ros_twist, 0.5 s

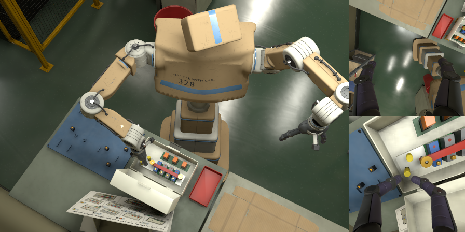R 366 -259 121, 0 0 -100, 76 66 0, 19, tips 0 -19 146, 0 17 146. L 378 374 517, 0 0 -100, 0 -100 0, 126, tips 0 75 146, 0 -74 147. Base. Camera 882 -37 1718, -43 -5 -90, -8 100 -1

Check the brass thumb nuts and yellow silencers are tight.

right_twist: {linear: {x: 0.003, y: 0.000, z: -0.051}, angular: {x: 0.00, y: 0.00, z: -0.02}}
right_gripper: {position: 0.013}
right_thumb: {thumb_x: 0.000, thumb_y: 0.011, thumb_z: 0.000}
right_index: {index_x: 0.000, index_y: -0.012, index_z: 0.000}
left_twist: {linear: {x: -0.001, y: 0.000, z: 0.000}, angular: {x: 0.00, y: 0.00, z: 0.00}}
left_gripper: {position: 0.126}
left_thumb: {thumb_x: 0.000, thumb_y: 0.000, thumb_z: 0.000}
left_index: {index_x: 0.000, index_y: 0.000, index_z: 0.000}
cmd_vel: {linear: {x: 0.000, y: 0.000}, angular: {z: 0.000}}
